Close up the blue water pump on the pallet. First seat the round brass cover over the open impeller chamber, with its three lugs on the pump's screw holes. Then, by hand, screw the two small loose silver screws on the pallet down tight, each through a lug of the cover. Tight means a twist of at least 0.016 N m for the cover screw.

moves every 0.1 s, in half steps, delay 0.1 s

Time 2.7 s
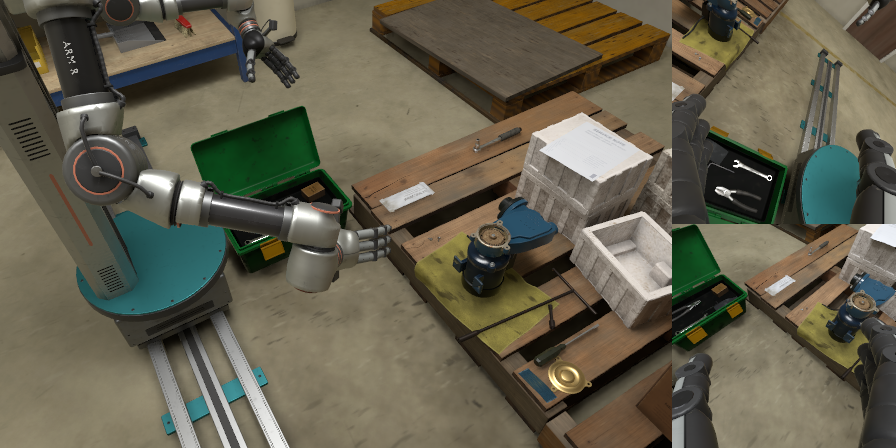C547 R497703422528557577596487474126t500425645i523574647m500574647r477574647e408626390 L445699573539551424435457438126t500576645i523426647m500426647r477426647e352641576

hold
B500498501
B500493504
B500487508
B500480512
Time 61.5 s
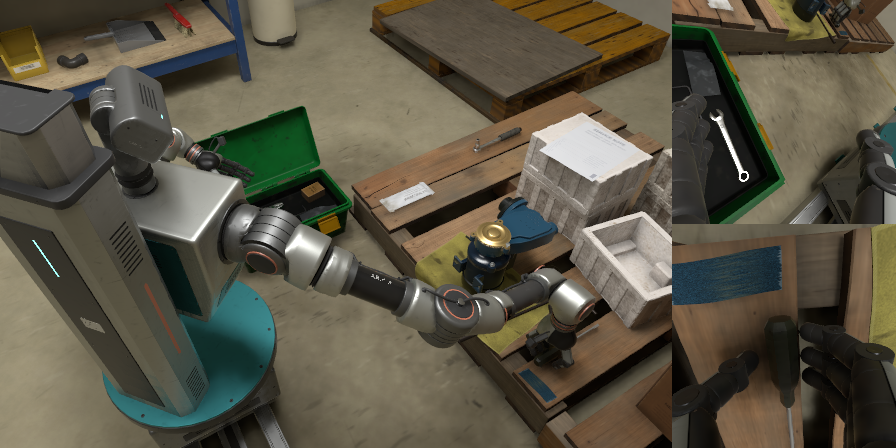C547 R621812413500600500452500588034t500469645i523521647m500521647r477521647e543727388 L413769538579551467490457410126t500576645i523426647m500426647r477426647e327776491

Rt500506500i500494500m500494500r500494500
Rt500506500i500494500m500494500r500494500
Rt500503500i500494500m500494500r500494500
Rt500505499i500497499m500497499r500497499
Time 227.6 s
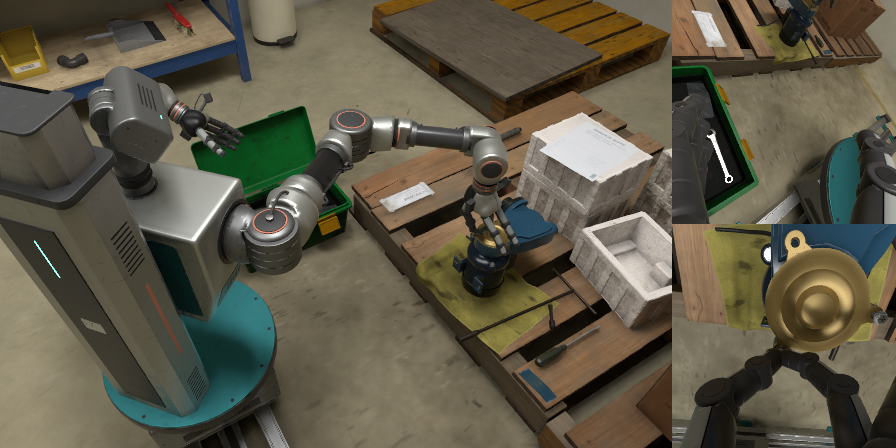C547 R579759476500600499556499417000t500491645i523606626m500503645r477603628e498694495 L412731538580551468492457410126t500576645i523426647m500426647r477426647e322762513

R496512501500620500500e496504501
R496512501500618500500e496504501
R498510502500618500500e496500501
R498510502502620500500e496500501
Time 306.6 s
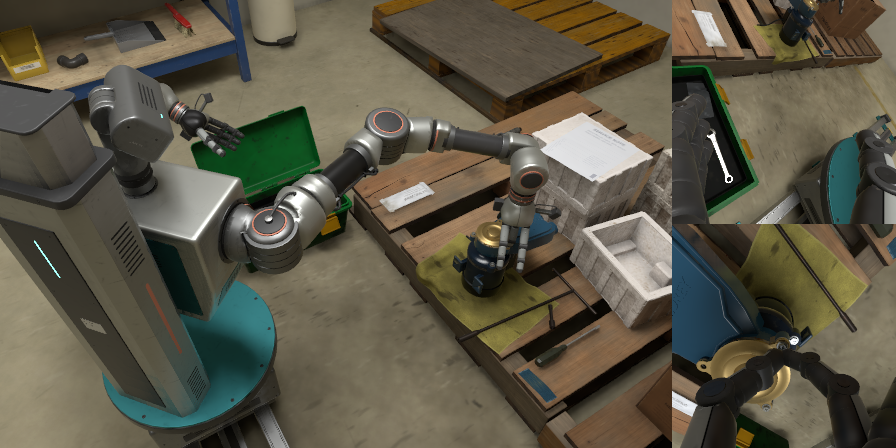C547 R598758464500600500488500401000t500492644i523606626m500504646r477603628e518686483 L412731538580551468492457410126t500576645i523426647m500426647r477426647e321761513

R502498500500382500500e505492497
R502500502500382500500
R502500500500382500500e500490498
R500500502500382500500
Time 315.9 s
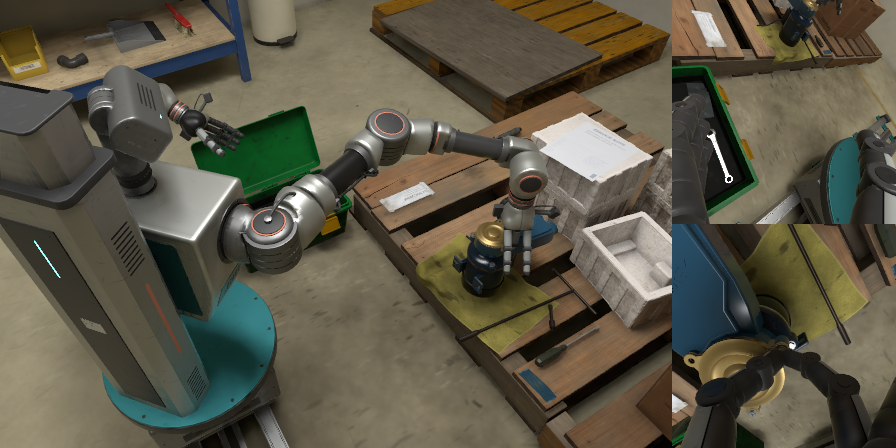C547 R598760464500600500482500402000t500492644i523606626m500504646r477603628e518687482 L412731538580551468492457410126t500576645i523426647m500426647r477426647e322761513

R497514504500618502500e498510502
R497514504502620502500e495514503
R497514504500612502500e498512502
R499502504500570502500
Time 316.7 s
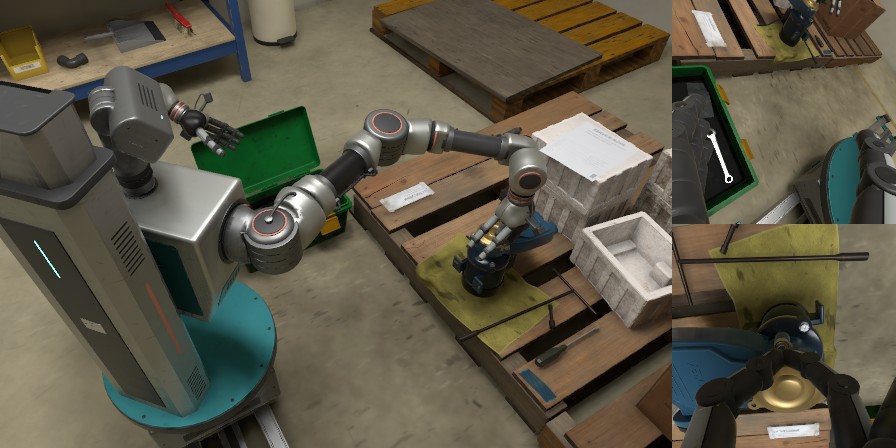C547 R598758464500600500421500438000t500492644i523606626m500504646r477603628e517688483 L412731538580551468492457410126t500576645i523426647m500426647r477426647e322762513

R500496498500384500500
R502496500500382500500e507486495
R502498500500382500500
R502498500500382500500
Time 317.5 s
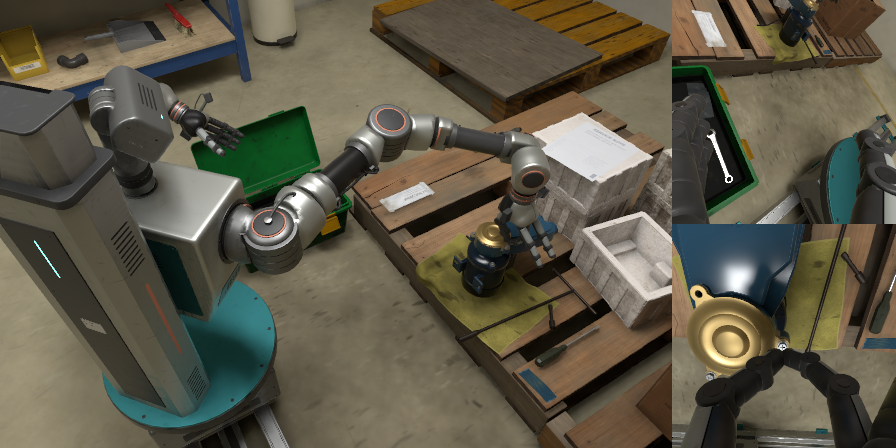C547 R598757464500600500578500437000t500492644i523606626m500504646r477603628e519683482 L412731538580551468492457410126t500576645i523426647m500426647r477426647e322762513

R502500502500382500500e503488496
R502500502500382500500
R500500502500384500500
R500500502500384500500e498486498
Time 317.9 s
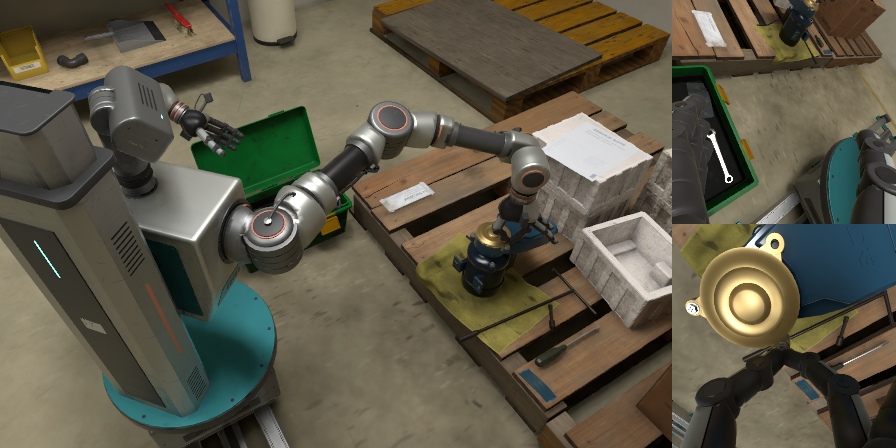C547 R598757465500600500599500510000t500492644i523606626m500504646r477603628e519681481 L412731538580551468492457410126t500576645i523426647m500426647r477426647e322762513

R500500502500382500500
R498500500500382500500e503486496
R498502500500382500500
R498500502500382500500e505484495
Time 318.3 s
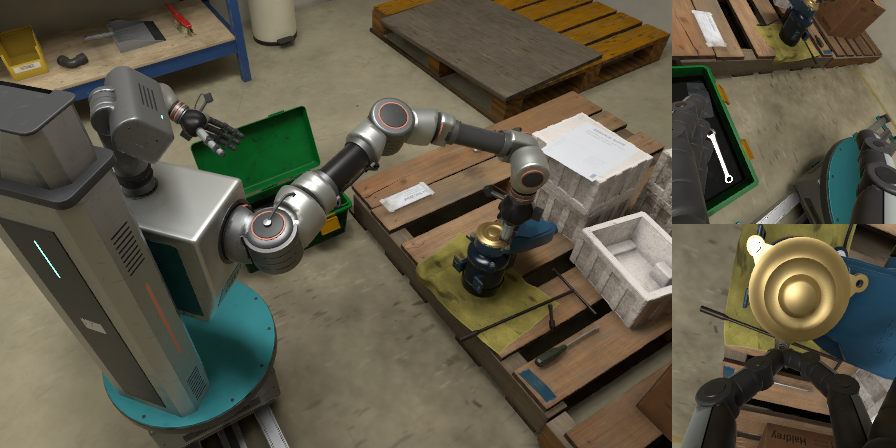C547 R598757465500600500554500584000t500492644i523606626m500504646r477603628e519679481 L412731538580551468492457410126t500576645i523426647m500426647r477426647e322762513

R498500502500382500500
R498500500500382500500e503484494
R498500498498392500500
R500500500500432500500
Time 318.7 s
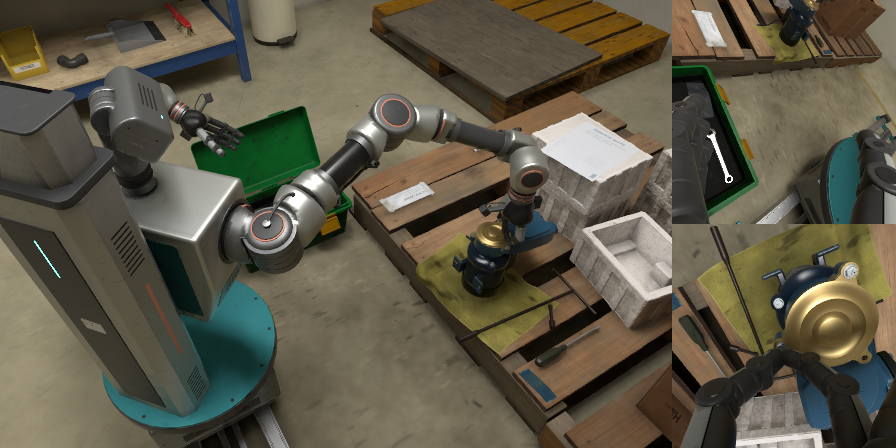C547 R598758465500600500469500595000t500492644i523606626m500504646r477603628e519675480 L412731538580551468492457410126t500576645i523426647m500426647r477426647e322762513

R500500500500476500500
hold
hold
R500520500
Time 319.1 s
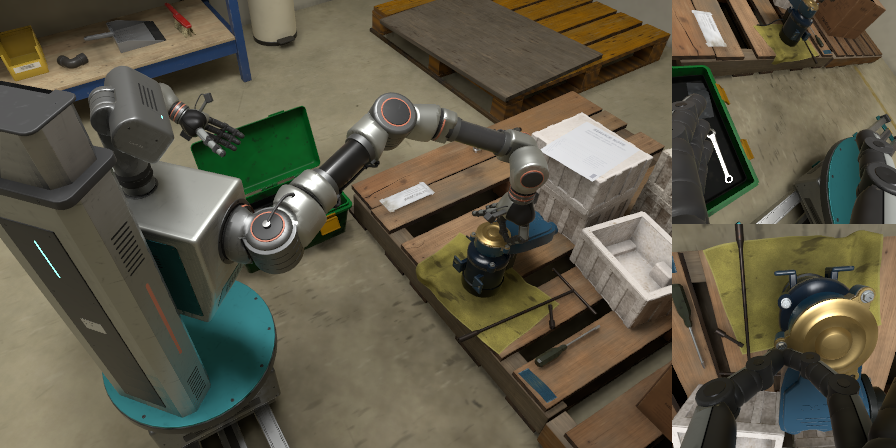C547 R598757465500600500450500587000t500492644i523606626m500504646r477603628e520674479 L412731538580551468492457410126t500576645i523426647m500426647r477426647e322762513

R500538500500508500500e506518499
R500530500500550500500e504518501
R500520502500596500500e501522504
R502520500500616502500e499524504
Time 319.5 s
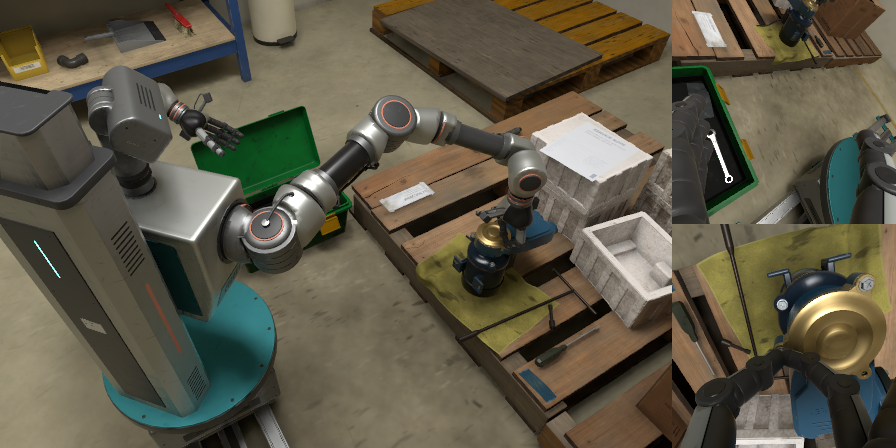C547 R598760465501600500485500599000t500492644i523606626m500504646r477603628e520677480 L412731538580551468492457410126t500576645i523426647m500426647r477426647e322762513

R502520500502618502500e502524502
R502520498502620500500e504524503
R502520498500620500500e499522504
R500520498500620502500e497522504
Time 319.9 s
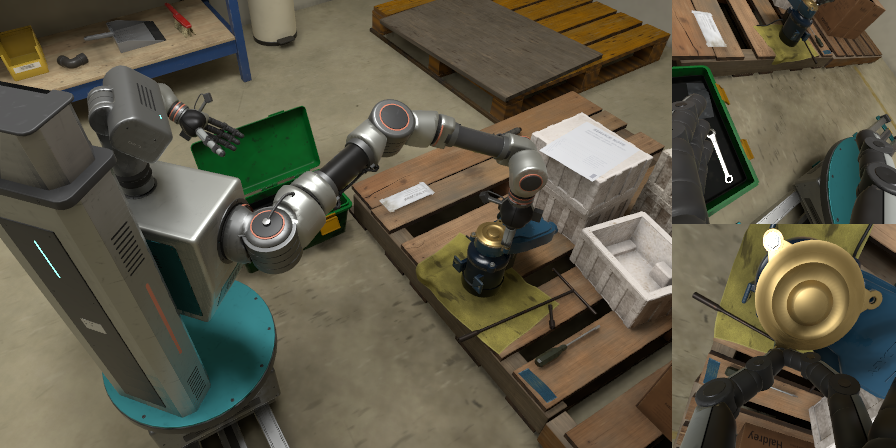C547 R598760465501600500559500581000t500493644i523606626m500504646r477603628e520680480 L412731538580551468492457410126t500576645i523426647m500426647r477426647e322762513

R500518498502612502500e502518500
R500504498502570502500
R499492496500518500500m500488495
R498488498498456500500
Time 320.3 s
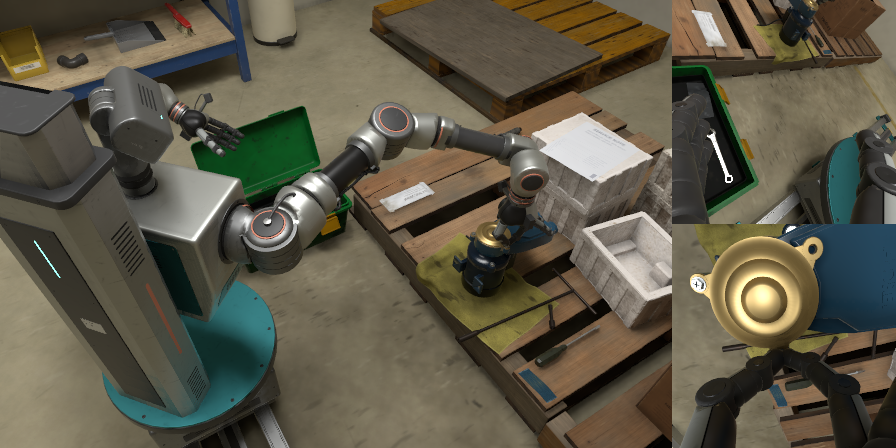C547 R598760465500600500595500530000t500492644i523606626m500504646r477603628e520682481 L412731538580551468492457410126t500576645i523426647m500426647r477426647e322762513

R500488500500406500500e501480496
R500494502500386500500e505480495
R498496502500382500500
R498496502500382500500e501482496
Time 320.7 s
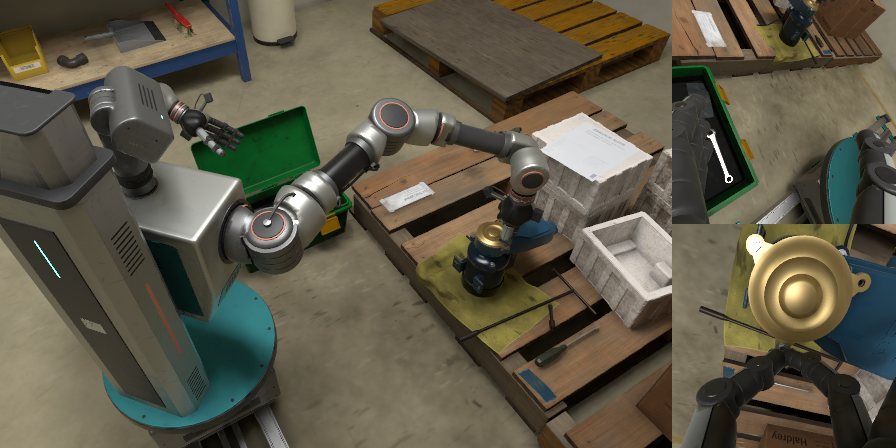C547 R598758465500600500554500584000t500493644i523606626m500505647r477603628e519678480 L412731538580551468492457410126t500576645i523426647m500426647r477426647e322762513

R498496500500382500500
R498498500500382500500
R498500500500390500500e503484494
R500500500500432500500
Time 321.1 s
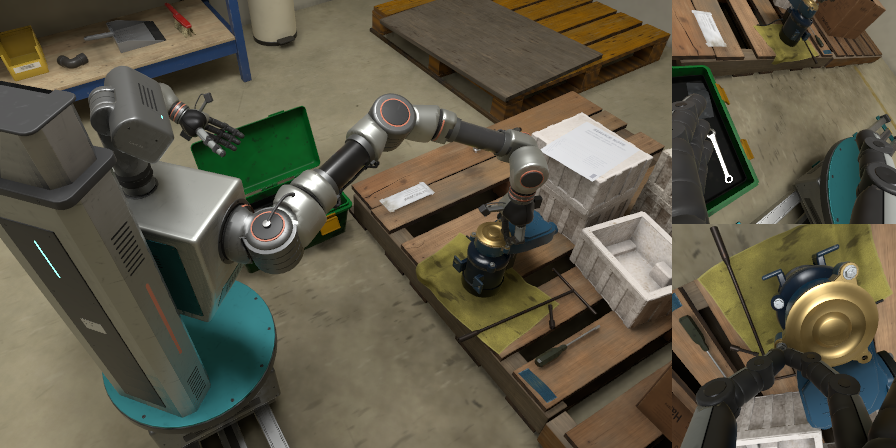C547 R597758465500600500469500595000t500493644i523606626m500505647r477603628e519675480 L412731538580551468492457410126t500576645i523426647m500426647r477426647e322762513

hold
hold
R500500500500500500500
hold
hold
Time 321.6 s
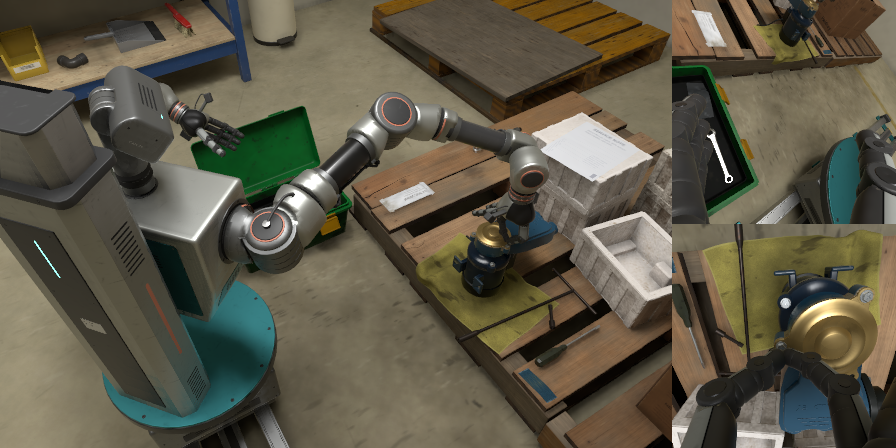C547 R598757465500600500450500587000t500493644i523606626m500505647r477603628e520674479 L412731538580551468492457410126t500576645i523426647m500426647r477426647e322762513

R492476497500520500500t500497501i500497503m500504500r500499501
R485452494500540498500t500491501m500509500
R483448494506542489500t500486501m500514500
R485460494511538479500t500482500m500517500e455452518
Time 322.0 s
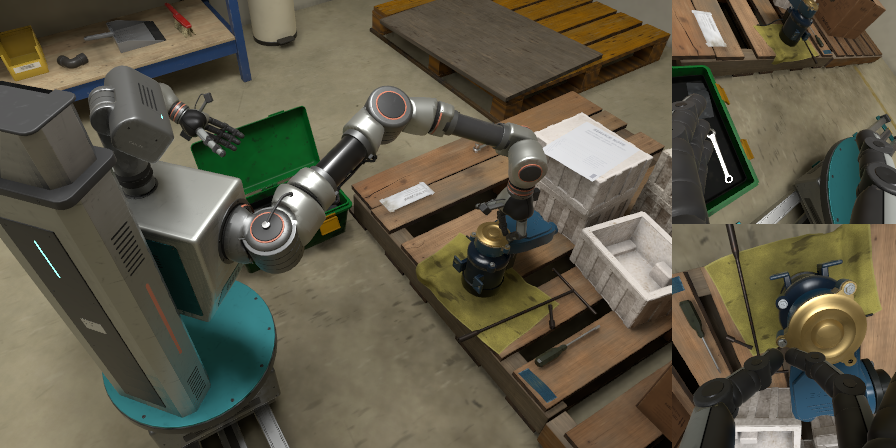C547 R595750464504600502471499596009t500486645i523603628m500513647r477603629e515668481 L412731538580551468492457410126t500576645i523426647m500426647r477426647e322762513

R485468494514536474500t500481500m500519500
R483470494516534474500t500480500m500519500
R481474493520532473500t500480500m500519500
R481474491520530473500
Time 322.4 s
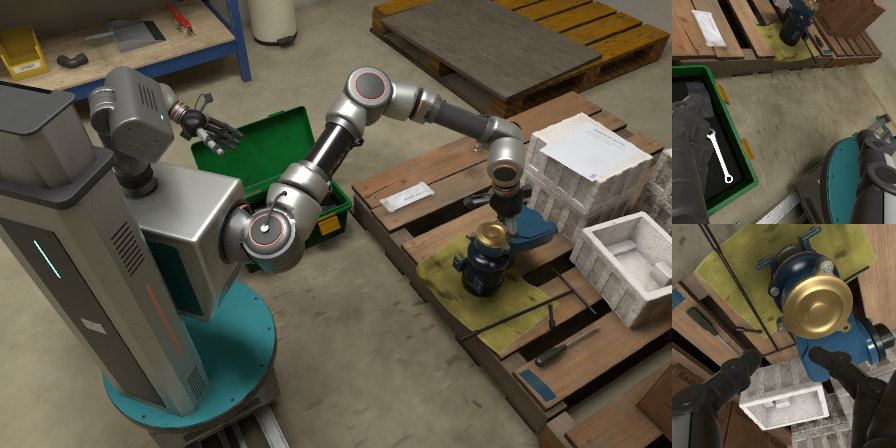C547 R592744463523597510493492599048t500467645i523603629m500532647r477602629e507661484 L412731538580551468492457410126t500576645i523426647m500426647r477426647e322762513

R479474491522528473500
R475476490524528475500
R473474488523526477500e465448489
R477476491521522479500
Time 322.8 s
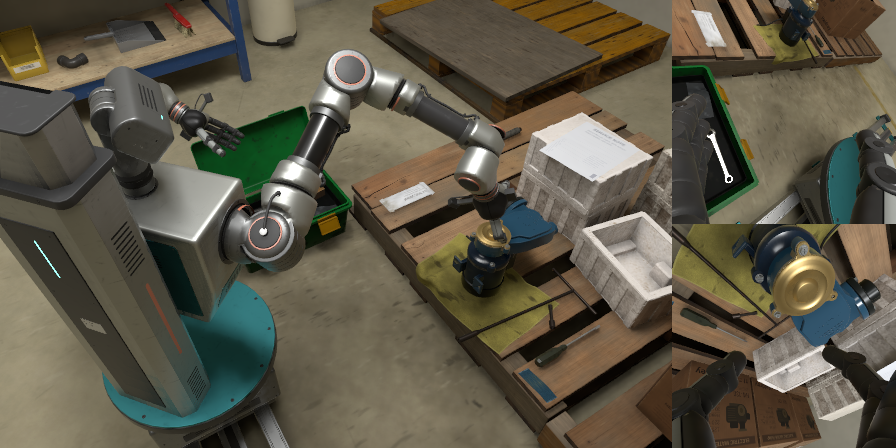C547 R588738461545587519512474596068t500456645i523603629m500542647r477602629e497651485 L412731538580551468492457410126t500576645i523426647m500426647r477426647e322762513

R485484494514512488500
hold
hold
hold
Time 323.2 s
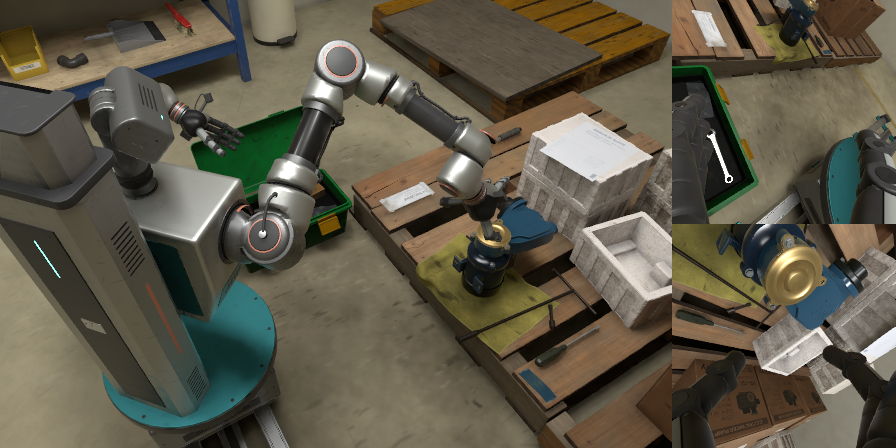C547 R585735460553582522516465592069t500456645i523603629m500542647r477602629e493644484 L412731538580551468492457410126t500576645i523426647m500426647r477426647e322762513

hold
hold
hold
hold
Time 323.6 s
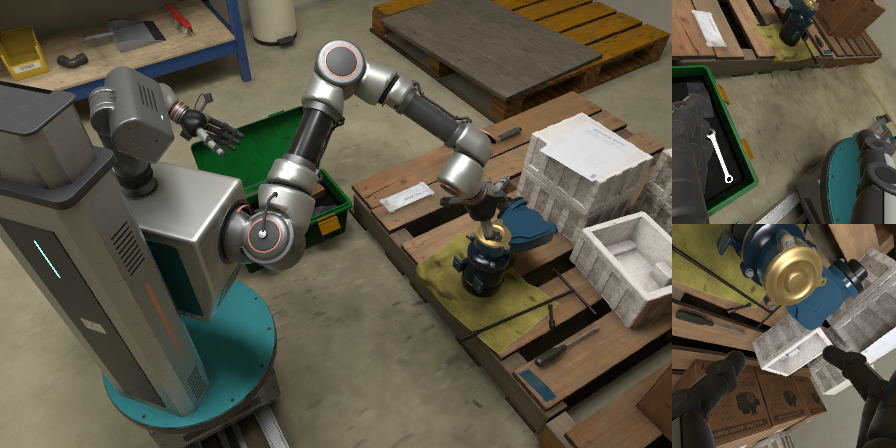C547 R585735460553582522516465592069t500456645i523603629m500542647r477602629e493645484 L412731538580551468492457410126t500576645i523426647m500426647r477426647e322762513

hold
hold
hold
hold
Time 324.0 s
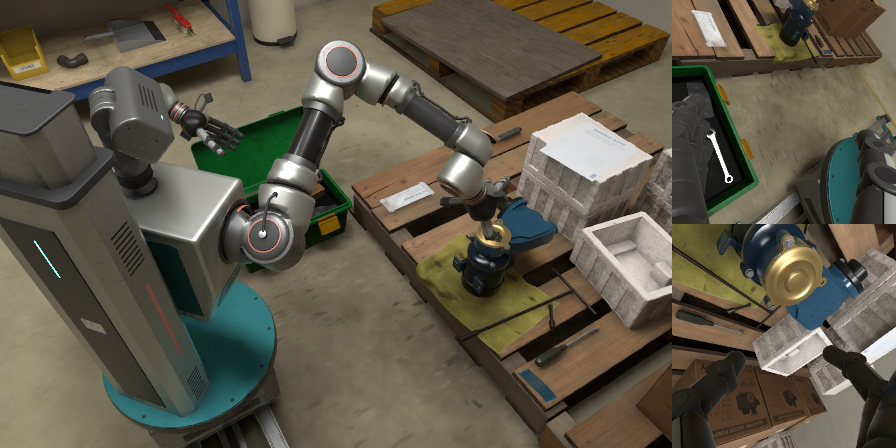C547 R585735460553582522516465592069t500456645i523603629m500542647r477602629e493645484 L412731538580551468492457410126t500576645i523426647m500426647r477426647e322762513

done
